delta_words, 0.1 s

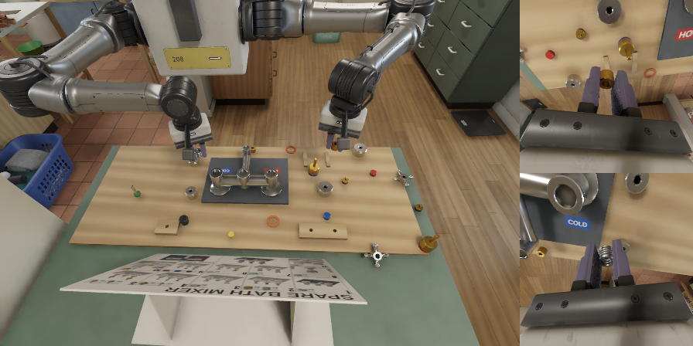R -195 509 488, 0 100 0, -94 0 -33, 18. L 173 476 472, 0 100 0, -92 0 39, 19. Base. Camera 1485, -4 78 62, 100 5 0

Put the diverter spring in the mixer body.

R right 26 up 14 near 11 tipaway 0 close 4 L right 0 close 5
